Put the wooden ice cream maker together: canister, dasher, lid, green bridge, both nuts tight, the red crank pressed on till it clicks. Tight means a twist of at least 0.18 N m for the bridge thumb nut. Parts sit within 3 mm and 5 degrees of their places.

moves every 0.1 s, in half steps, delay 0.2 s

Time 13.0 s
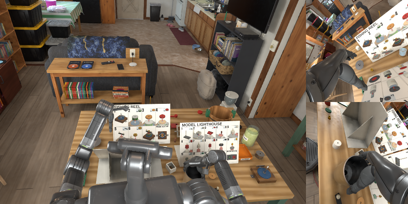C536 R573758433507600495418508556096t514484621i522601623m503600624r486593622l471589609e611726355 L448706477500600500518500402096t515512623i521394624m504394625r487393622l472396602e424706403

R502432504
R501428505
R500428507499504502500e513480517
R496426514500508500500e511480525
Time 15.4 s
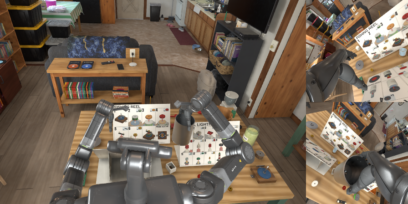C536 R551679456501600491481509598096t514484621i522601623m503600624r486592622l471591609e609680407 L448706477500600500518500402096t515512623i521394624m504394625r487393622l472396602e424706402

B501493504
B503485508
B505476512
B506467516
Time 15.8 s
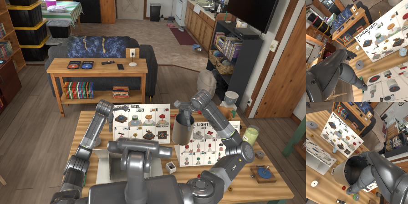C536 R551679457502600492480508598096t514484621i522601623m503600624r486592622l471591609e610680408 L448706477500600500519500402096t515512623i521394624m504394625r487393622l472396602e425706402

B507460520
B509455523
B510449526
B511445528
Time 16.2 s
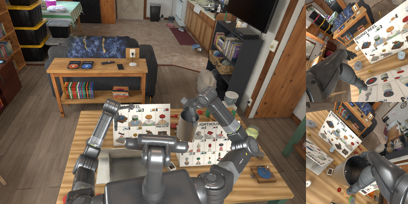C536 R560679465502600492476509597096t514484621i522601623m503600624r486592622l471591609e619680417 L456706480500600500524500403096t515512623i521394624m504394625r487393622l472396602e435706404

B512441531
B513439532
B513436530
B514434529
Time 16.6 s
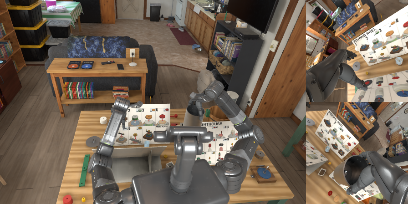C536 R570679479502600492467508594096t514484621i522601623m503600624r486592622l471591609e632680436 L465705485500600500532500405096t515512623i521394624m504394625r487393622l472396602e450706407

B514437531
B513441532
B512445530
B510450527
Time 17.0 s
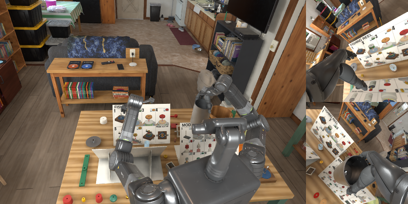C536 R583680497503600492459509591096t514484621i522601624m503600624r486592622l471591609e643680462 L478706493499600500540500408096t515512623i521394624m504394625r487393622l472396602e468706413

B508453525
B507459521
B506466517
B505475513
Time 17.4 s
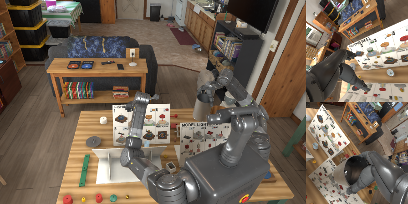C536 R589679510504600492452508587096t514484621i522601624m503600624r486592622l471591609e654680482 L485706498500600500547500412096t515512623i521394624m504394625r487393622l472396602e482706419

B503483510
B502491505
hold
R497496501
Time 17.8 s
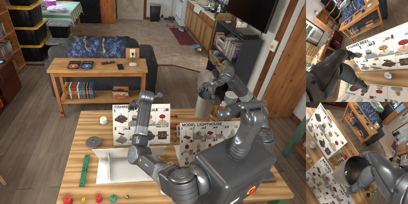C536 R592680518504600492449509586096t514484621i522601624m503600624r486592622l471591609e658680492 L489706502500600500550500414096t515512623i521394624m504394625r487393622l472396602e489706422

hold
hold
R499504509500500500500 L499504506
R504510516498498499500e541488483 L497504505
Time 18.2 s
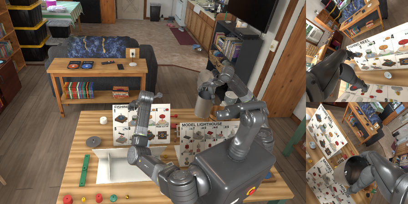C536 R592679517504600493449508586096t514484621i522601624m503600624r486592622l471591609e659680493 L489706502500600500550500414096t515512623i521394624m504394625r487393622l472396602e490706423

R510516530e554482477
R526524553497494498500e559486472
R542530574494492499500e561498469
R557534591492490498500e559500468
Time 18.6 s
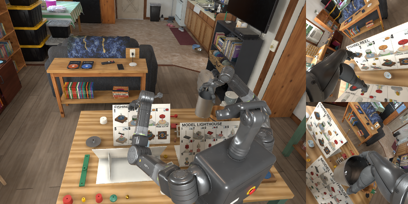C536 R595682521505600492448510585096t514484621i522601624m503600624r486592622l471591609e661679492 L489706502500600500550500414096t515512623i521394624m504394625r487393622l472396602e490706423

R569532595494492499500
R576530595497492498500
R581528591498492499500
R583528587499492497500
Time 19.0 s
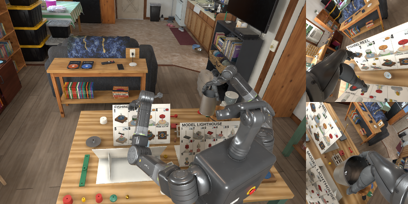C536 R606689536507599488443514581096t514484621i523601624m503600624r486592622l471591609e666680490 L489706502500600500550500414096t515512623i521394624m504394625r487393622l472396602e490706423

R584530588501494498500
R585534587503494499500
R586538585504496500500
R586546582506496501500
